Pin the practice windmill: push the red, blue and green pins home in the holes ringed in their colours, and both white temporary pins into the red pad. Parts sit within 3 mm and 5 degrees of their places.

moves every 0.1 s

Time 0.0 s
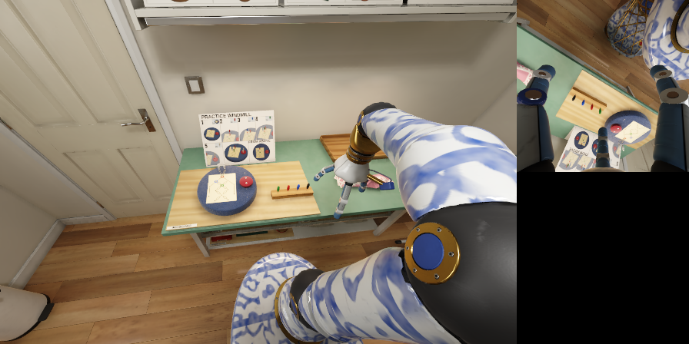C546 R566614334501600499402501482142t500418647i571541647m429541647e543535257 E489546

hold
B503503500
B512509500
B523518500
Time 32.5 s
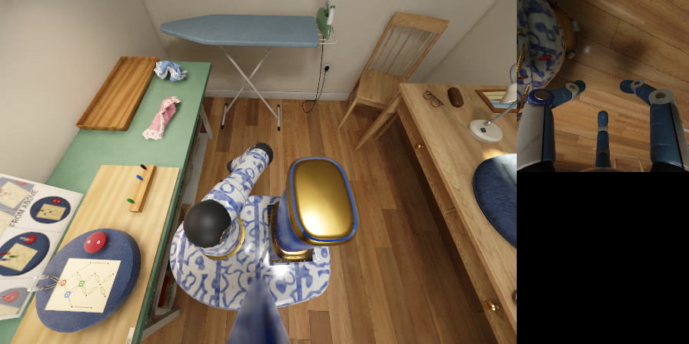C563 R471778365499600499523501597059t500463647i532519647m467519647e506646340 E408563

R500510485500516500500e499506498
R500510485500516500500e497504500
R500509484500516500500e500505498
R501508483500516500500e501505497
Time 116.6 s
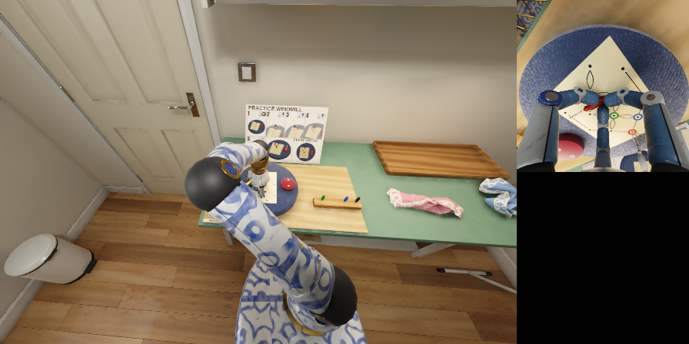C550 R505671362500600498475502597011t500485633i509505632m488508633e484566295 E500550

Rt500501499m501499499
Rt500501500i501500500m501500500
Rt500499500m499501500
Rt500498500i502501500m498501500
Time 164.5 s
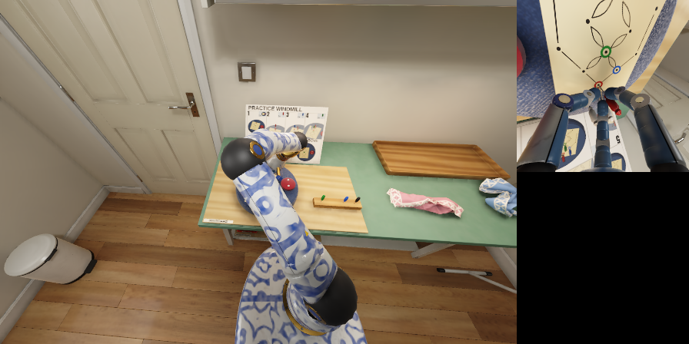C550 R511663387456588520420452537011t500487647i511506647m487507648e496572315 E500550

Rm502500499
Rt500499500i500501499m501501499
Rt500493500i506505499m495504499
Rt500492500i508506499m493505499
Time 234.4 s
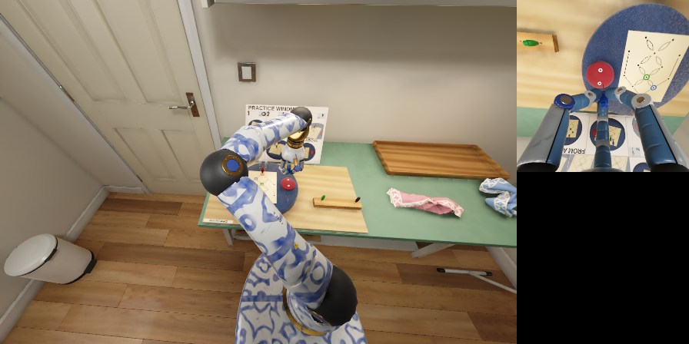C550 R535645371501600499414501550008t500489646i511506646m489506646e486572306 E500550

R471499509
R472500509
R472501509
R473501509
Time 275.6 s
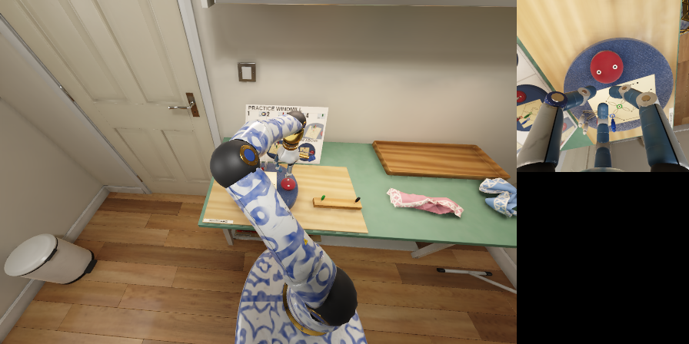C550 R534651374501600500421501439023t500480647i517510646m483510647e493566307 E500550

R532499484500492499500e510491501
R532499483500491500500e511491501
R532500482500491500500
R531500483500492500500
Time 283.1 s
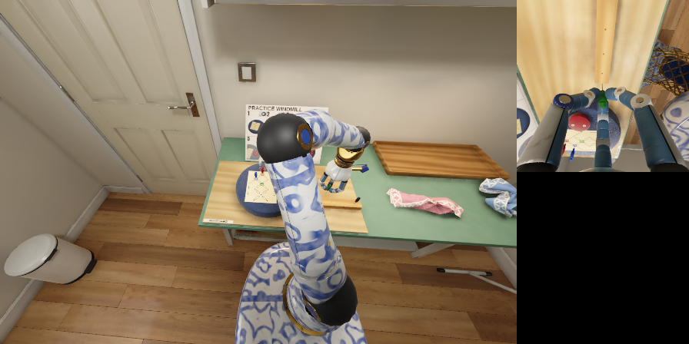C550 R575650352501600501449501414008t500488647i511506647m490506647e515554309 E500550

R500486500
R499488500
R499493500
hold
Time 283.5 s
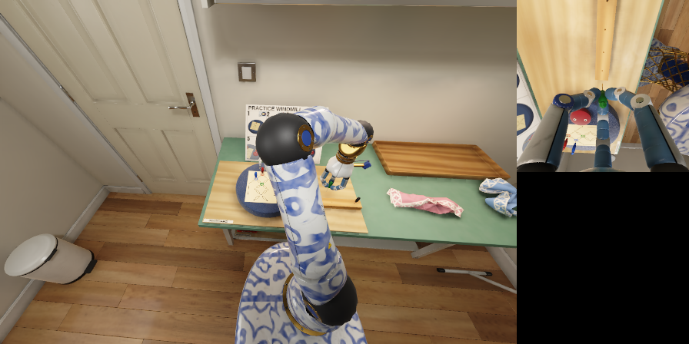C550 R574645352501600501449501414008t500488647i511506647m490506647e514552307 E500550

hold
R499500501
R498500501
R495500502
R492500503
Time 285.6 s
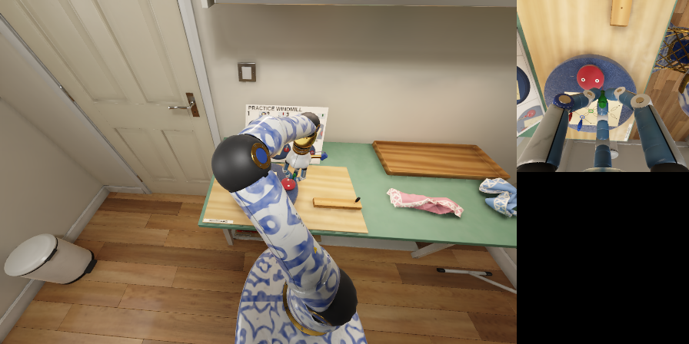C550 R538645362501600501449501414008t500488647i510506646m489506647e496557298 E500550

R473501507
R474500508
R475500508
R476500508
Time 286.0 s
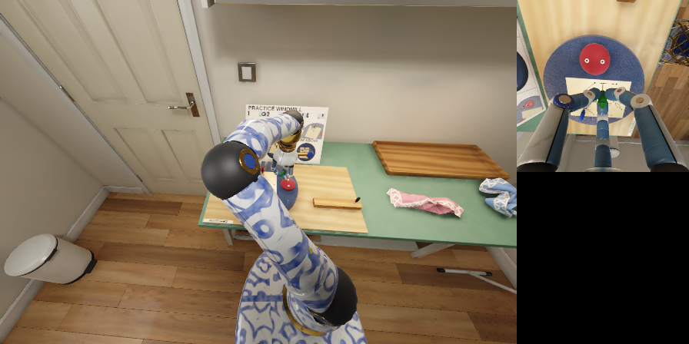C550 R527645366501600501449501414008t500488647i510506646m489506647e492559297 E500550

R477500507
R478499506
R479500506
R481500506
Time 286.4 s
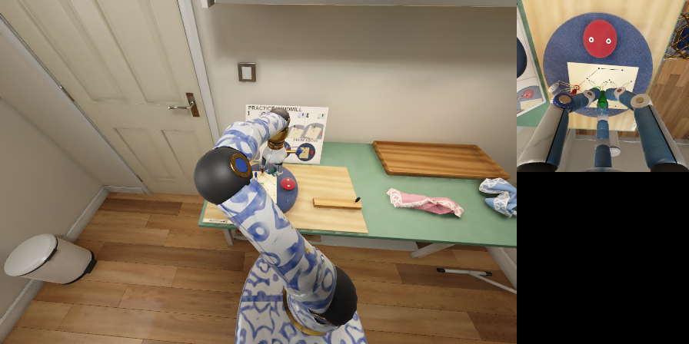C550 R517645369501600501449501414008t500488647i510506646m489506647e489561296 E500550

R483501506
R485503505
R487506504
R488508503
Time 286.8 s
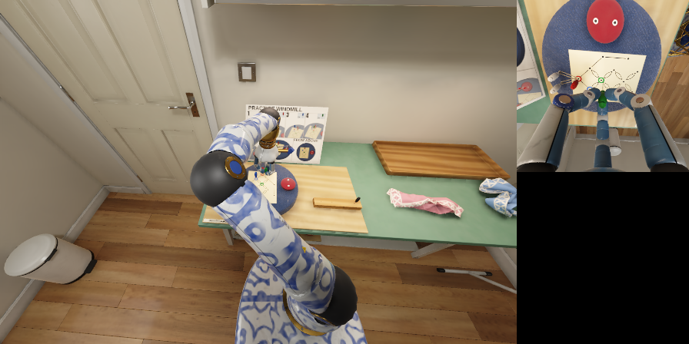C550 R510647371501600501449501414008t500488647i510506646m489506647e487564296 E500550

R491509502
R494510501
R497511501
R498511501
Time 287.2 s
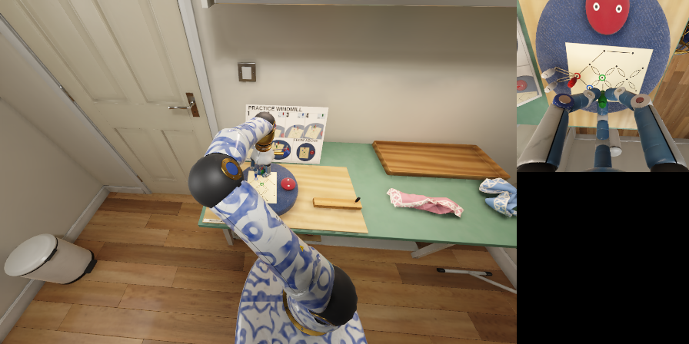C550 R507651372501600501449501414008t500488647i510506646m489506647e485566297 E500550

R499509501
R500508500e496506501
R501506500
R500504500
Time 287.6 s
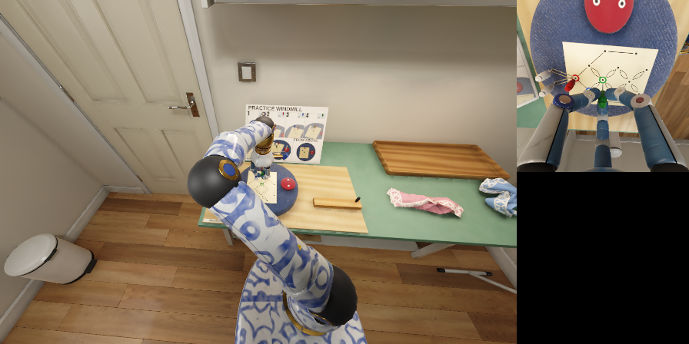C550 R507654372501600501449501414008t500488647i510506646m489506647e484568298 E500550

hold
hold
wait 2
R501501499
R500503499
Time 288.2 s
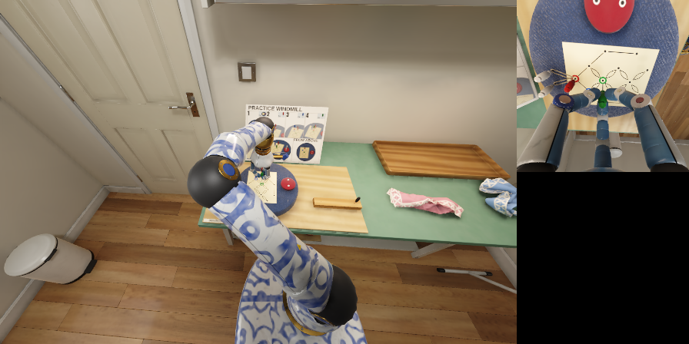C550 R507655372501600501449501414008t500488647i510506646m489506647e484568298 E500550

R500504500
R500504500
R501505500
R500505500i496496497m506497497
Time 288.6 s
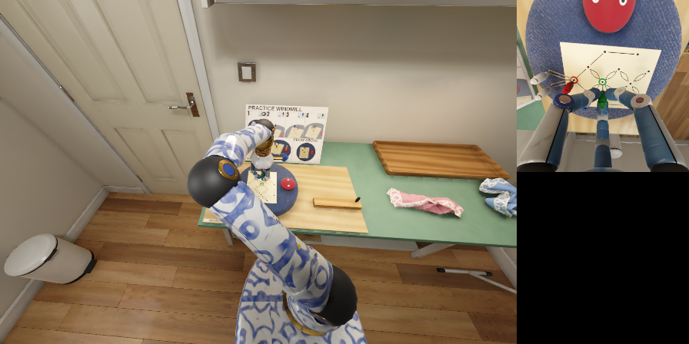C550 R507657372501600501449501414008t500488647i510506646m489506647e483569299 E500550

R500504501
R501502501
R501501500
hold
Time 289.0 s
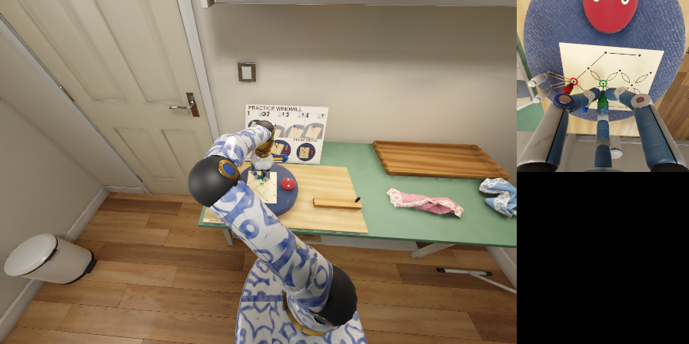C550 R507658372501600501449501414008t500488647i510506646m490506647e483569299 E500550

R500500500
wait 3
R499500500
R498500501
R499501501
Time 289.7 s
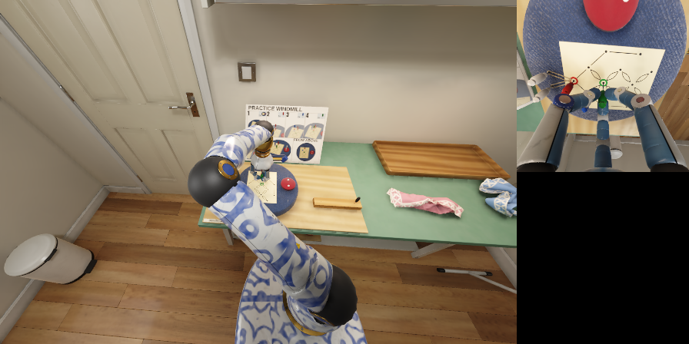C550 R507659372501600501449501414008t500488647i510506646m490506647e483570299 E500550

R500502500
R500502499
R500501499
R500501500
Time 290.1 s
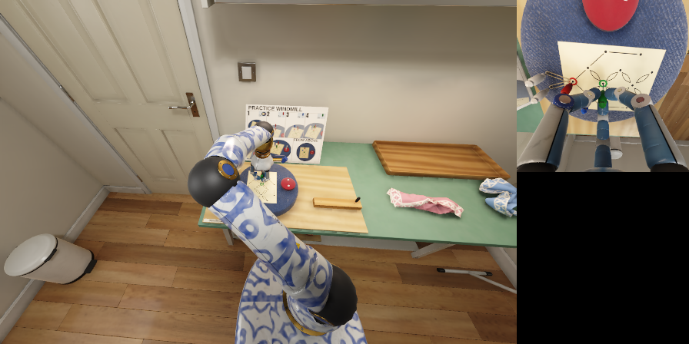C550 R507659372501600501449501414008t500488647i510506646m490506647e483570299 E500550

R500501500
Ri496497498m506495497
R500501499
hold
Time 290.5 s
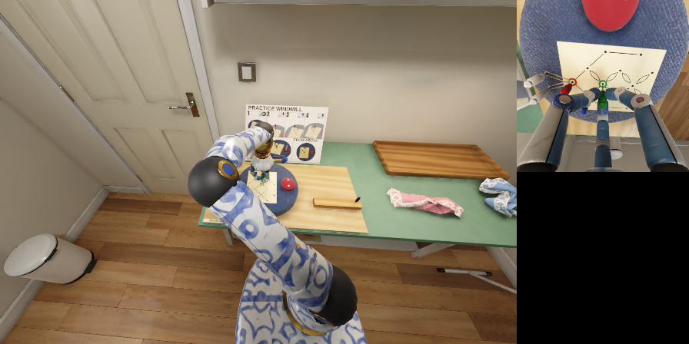C550 R507660372501600501449501414008t500488647i511506646m489506647e483570299 E500550

R501501500
hold
hold
R500501500
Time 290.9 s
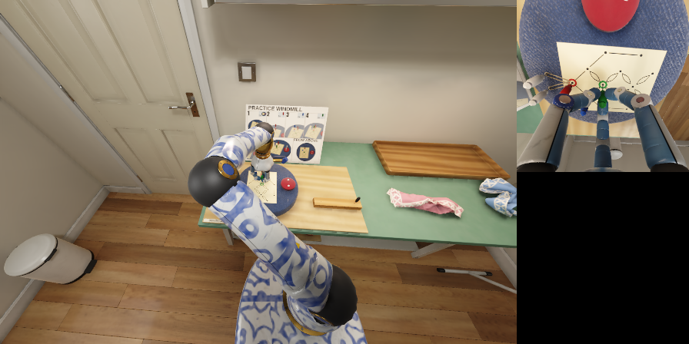C550 R507660372501600501449501414008t500488647i511506646m490506647e483570299 E500550

hold
R500501500
R500502500
R500503500
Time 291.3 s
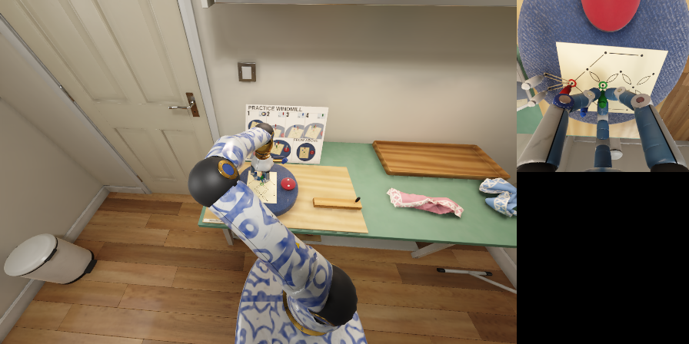C550 R507661372501600501449501414008t500488647i511506646m490506647e483570300 E500550

hold
R500502499
R500502499
hold
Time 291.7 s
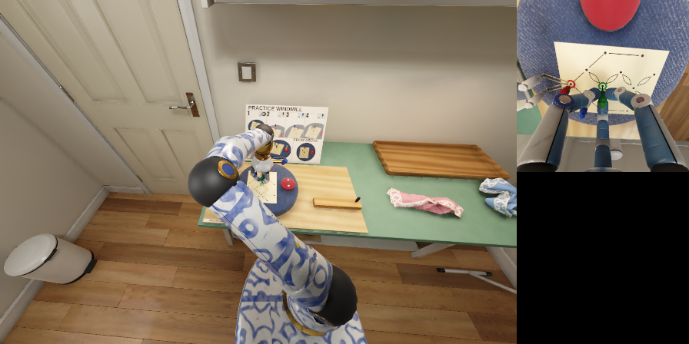C550 R507662372501600501449501414008t500488647i511506646m490506647e483571300 E500550

R500501500
R500502500
R500502500
R500502500
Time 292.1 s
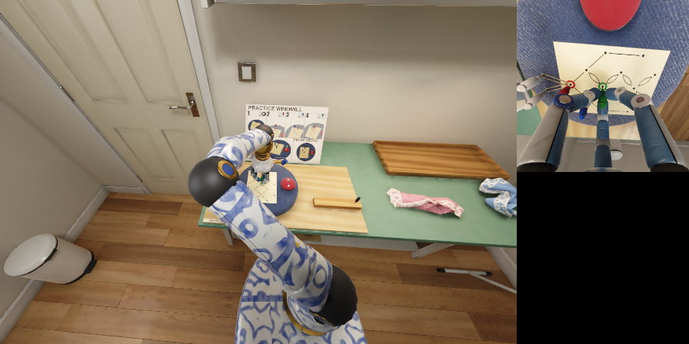C550 R507662372501600501449501414008t500488647i511506646m490506647e483571300 E500550

R500502500i495497498m507495496
R500502500t500506498i494497497
R500502500i495497498
R500502500t500505498i496497498m506496497
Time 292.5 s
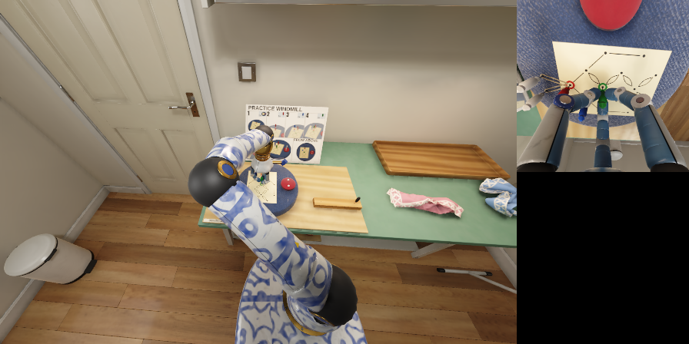C550 R507663372501600501449501414008t500488647i510506646m490506647e483571300 E500550

hold
R500502500i495497497m507495496
Ri496497498m506495497
Ri495497498
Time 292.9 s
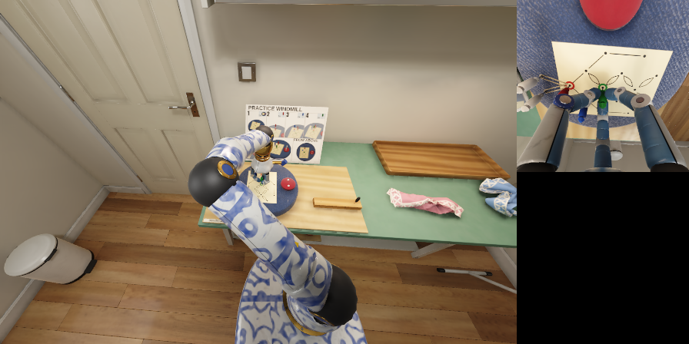C550 R507663372501600501449501414008t500488647i510506646m490506647e482572300 E500550

R500502500t500506497i495497497m507495496
Ri494496497m508495496
R500500500
Ri494496497
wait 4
R500500500i495497497m507495496
R500499500t500505498i496497498m506496497
hold
hold
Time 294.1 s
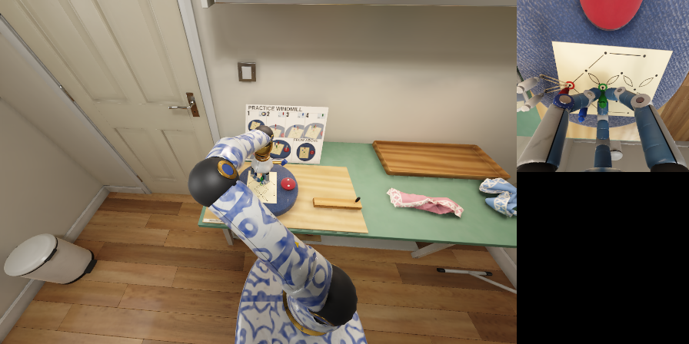C550 R507663372501600501449501414008t500488647i511506646m490506647e483571300 E500550

hold
hold
hold
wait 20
R501499500
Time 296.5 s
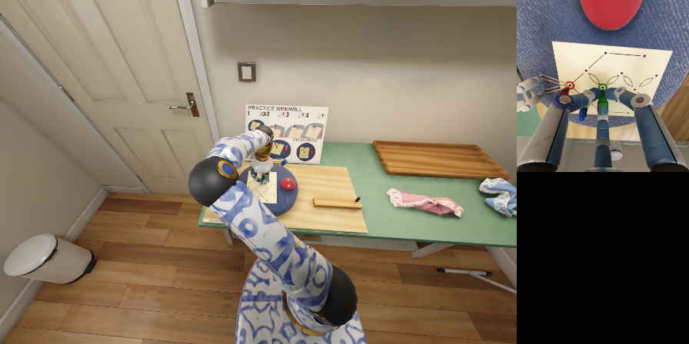C550 R507663372501600501449501414008t500488647i511506646m490506647e483571300 E500550

hold
R500499500
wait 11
R500500500
R500501500
R500501500
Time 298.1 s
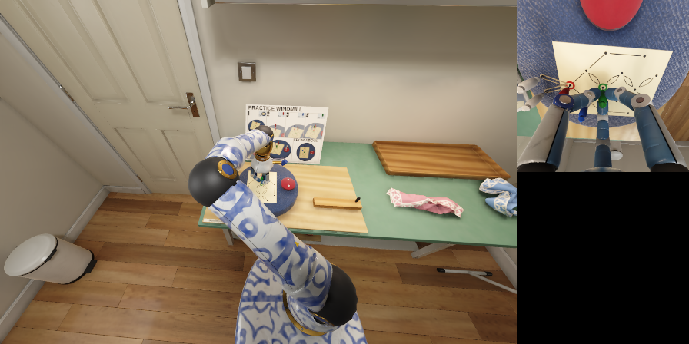C550 R507663372501600501449501414008t500488647i511506646m490506647e483571300 E500550

R500502500
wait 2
Rt500506497i494497497m507495496
Ri493496497
Ri493496496
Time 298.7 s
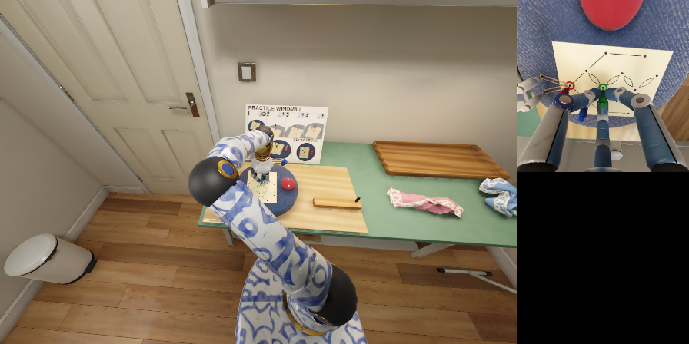C550 R507664372501600501449501414008t500488647i510506646m490506647e483572300 E500550

Rt500506497
hold
Ri494496497m508495496
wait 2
Rt500503499i497498499m504497498
Rt500499500i499500500m500499500
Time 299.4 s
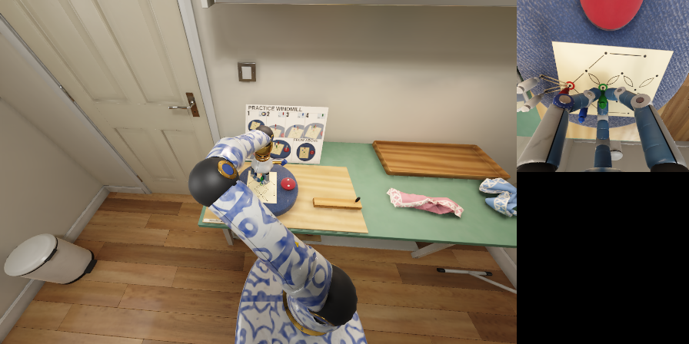C550 R507664372501600501449501414008t500488647i510506646m490506647e483572300 E500550

Ri501500500m499500500
Rt500499500i501501500m499501500
Rt500498500i502501500m498501500
Rt500497500i502502500m497502500
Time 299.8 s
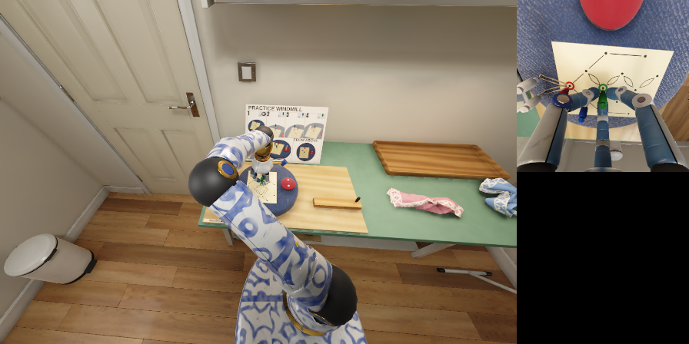C550 R507664372501600501449501414013t500485647i512507647m488507647e482572300 E500550

Rt500494500i506503500m494504500
Ri505502500
Ri503501500m497502499
hold
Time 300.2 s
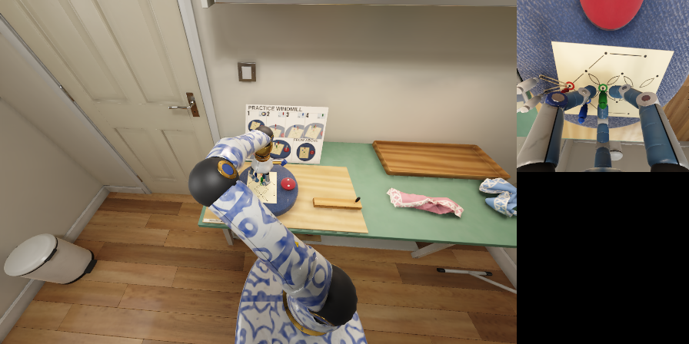C550 R507664372501600501449501414023t500480647i517509647m483510647e482572300 E500550

R500498500
R500496500
R500493500
R500489500
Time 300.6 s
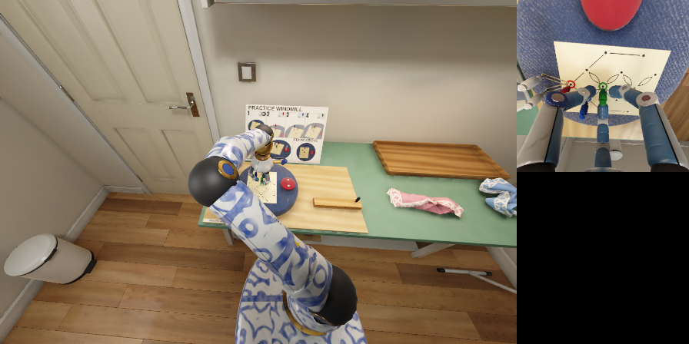C550 R507662372501600501449501414024t500480647i517509647m483510646e483571300 E500550

R500486501
R500483500
R501484500
R500485500
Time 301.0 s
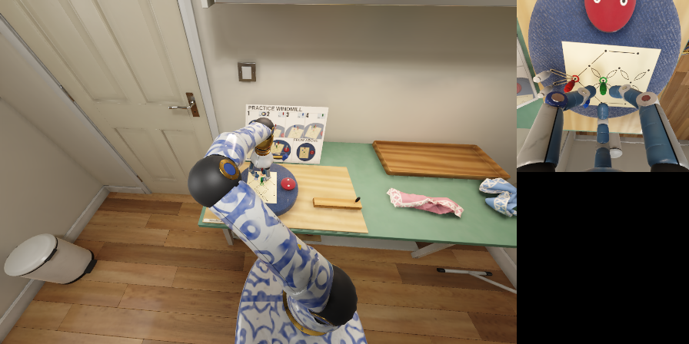C550 R507655372501600501449501414024t500480647i517509647m483510646e484568298 E500550

R500487500
R500491499
R500495500
hold
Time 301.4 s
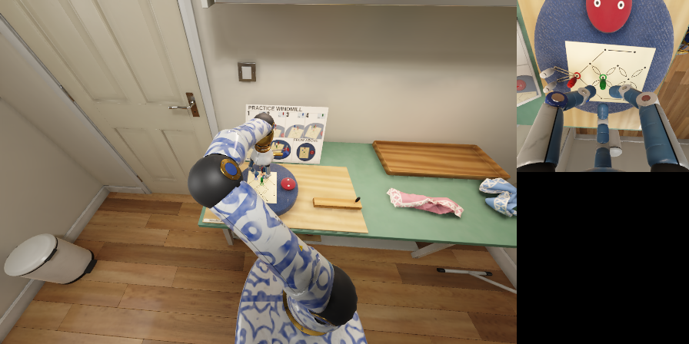C550 R507652372501600501449501414024t500480647i517509647m483510646e485566297 E500550

hold
hold
R500500501
R500500504500499500500
R500500507
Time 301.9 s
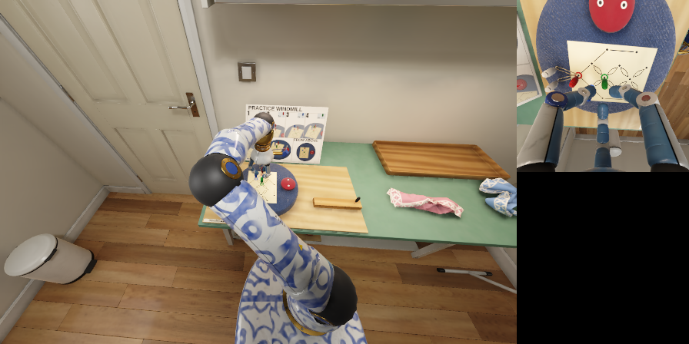C550 R506651373501600501450501413024t500480647i517509647m483510646e485567298 E500550

R500500510500498500500
R500500513500497500500
R499500514500497500500
R499500517500497500500
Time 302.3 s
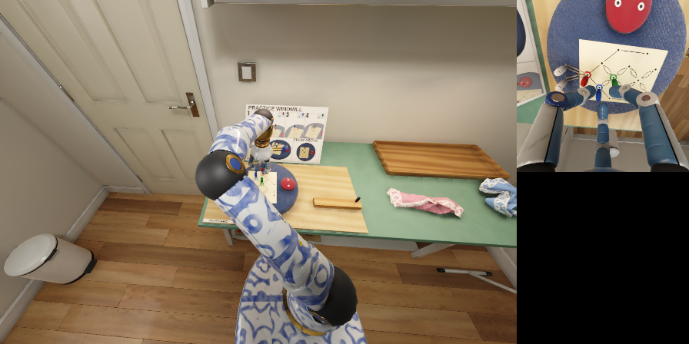C550 R506651379501600500454501411024t500480647i517509647m483510646e486569302 E500550

R499500519501497500500
R499501520501496501500
R500501519500496501500
R500501518500496500500
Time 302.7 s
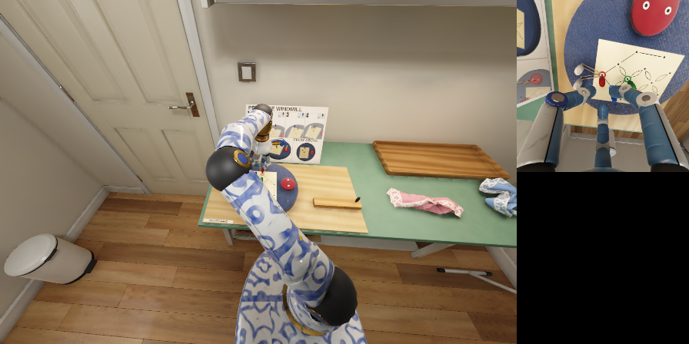C550 R506652387501600500459501409024t500480647i517509647m483510646e489573309 E500550

R499500518501497500500
R499499517501497500500
R499500516500497500500
R499500514500497501500
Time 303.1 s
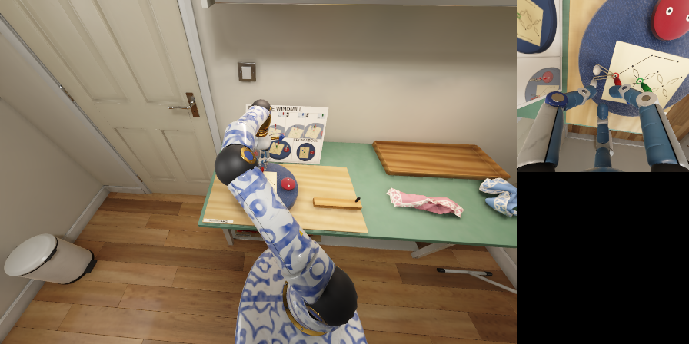C550 R505652394501600500463501407024t500480647i517509647m483510646e491577315 E500550

R500500512501498501500
R500500509
R499500506501499500500
hold
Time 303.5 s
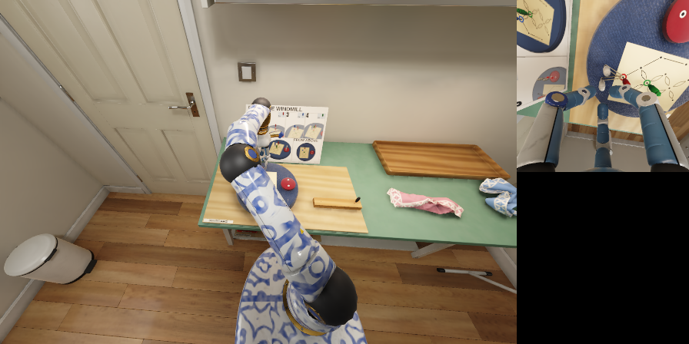C550 R505652398501600501465501406024t500480647i517509647m483510646e493579318 E500550

hold
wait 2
R500501500
R499502500
R499504501
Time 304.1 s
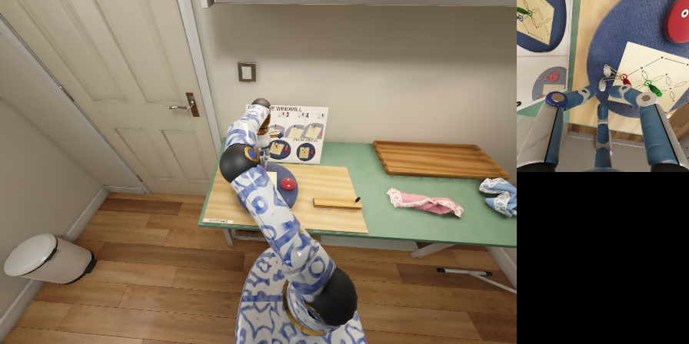C550 R505653398501600501465501406024t500480647i517509647m483510646e493579318 E500550

R499505501
R500506500
R500506500
R499505500
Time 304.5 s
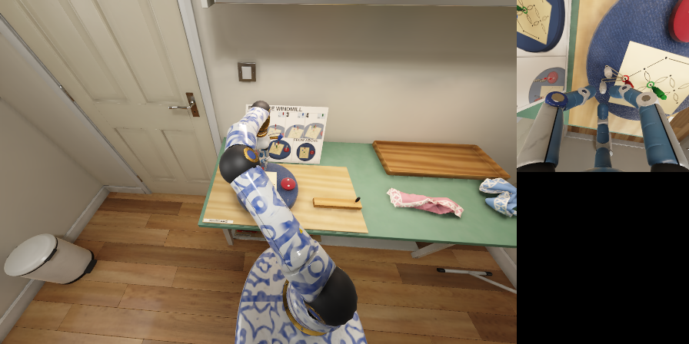C550 R505655398501600501465501406024t500480647i517509647m483510646e493580319 E500550

R500505500
R501505500
R501505500
R500505500
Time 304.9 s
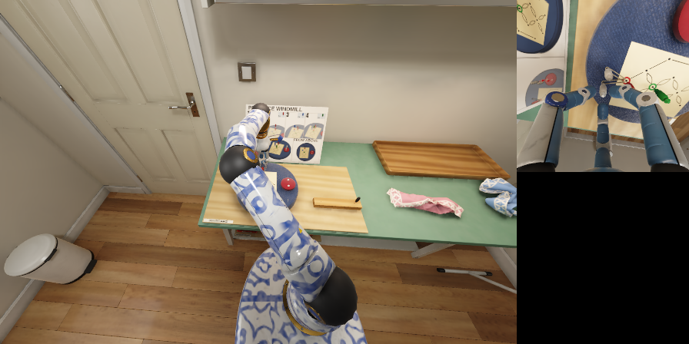C550 R505658398501600501465501406024t500480647i517509647m483510646e493581319 E500550

R500506500
R500506500
R500506500
R500506500
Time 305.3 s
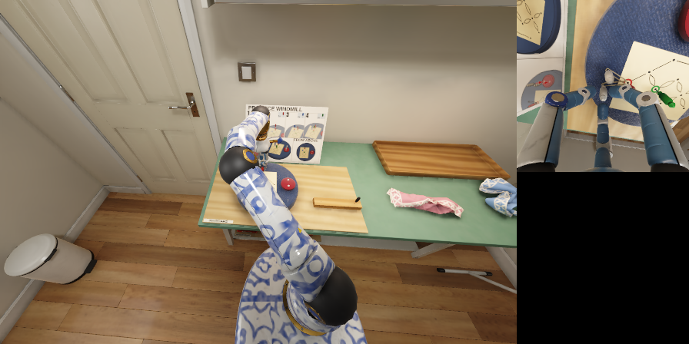C550 R505660398501600501465502406024t500480647i517509647m483510646e492582320 E500550

R500506500
R500505500
R500505500
R500505500
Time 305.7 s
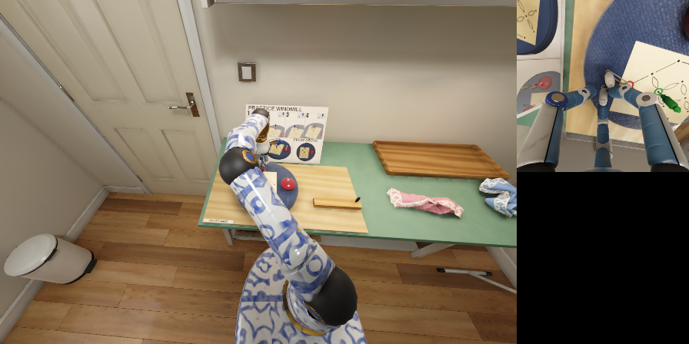C550 R505663398501600501465501406024t500480647i517509647m483510646e492583320 E500550

R500504499
hold
hold
Rt500503499i499500500m501500500
Rt500506499i496498500m504498500
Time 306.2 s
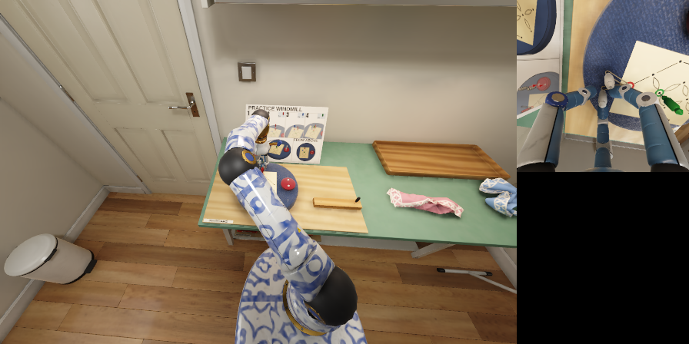C550 R505664398501600501465502406022t500481647i516509647m483510646e492584320 E500550

hold
Rt500505500i496498500m504497500
Rt500504500i496497500m504497500
Rt500504500i496497500m504497500
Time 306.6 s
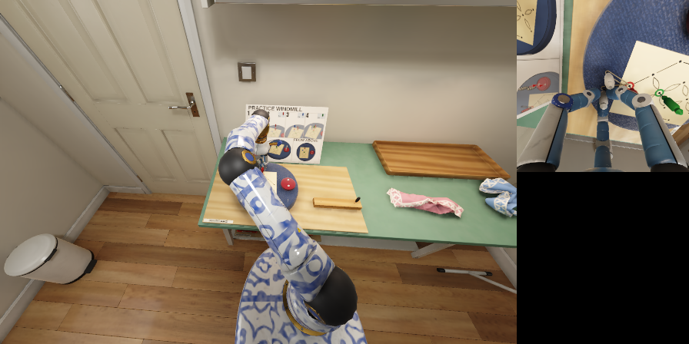C550 R505664398501600501465502406011t500488646i512507647m488507647e492584320 E500550

Rt500504500i495497500m504498500
Rt500501500i498499499m502499499
Rt500504498i494497496m506497497
R500501500t500505497i492495495m507496496
Rm507496496
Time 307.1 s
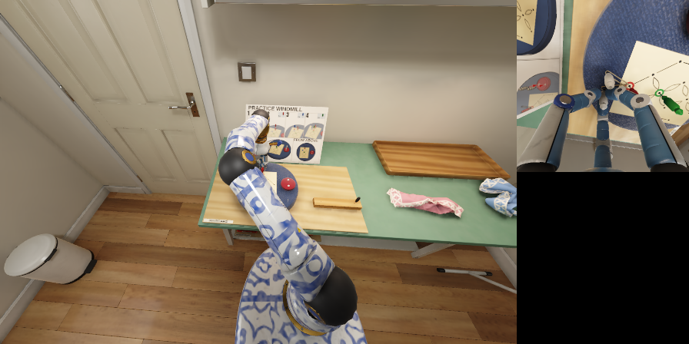C550 R505664398501600501465502406008t500489647i511506647m489506647e492584320 E500550

Ri493496496
Ri494496497m505497497
Rt500503498i495497497m504498498
hold
hold
Ri495497498
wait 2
R500499500
hold
R500498501
R500497501
